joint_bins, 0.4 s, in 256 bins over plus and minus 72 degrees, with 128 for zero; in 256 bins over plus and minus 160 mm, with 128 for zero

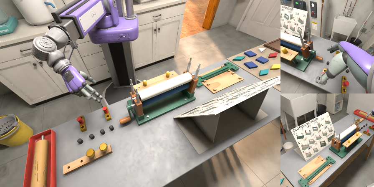R joints 12 89 45 43 -74 -33, 622 31 199, -19 44 -88, 92 40 0, 93, tips 15 -10 122, 24 103 119, 6 105 123, -9 31 78, -19 32 70. Torso joints 654. Base. Camera 991 240 586, -65 -4 -76, 2 100 -7

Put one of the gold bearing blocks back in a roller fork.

129 112 138 132 138 116 255 128 128 128 128 128 128 128 128 128 128 128 128 128 128 128 128 128 128 128
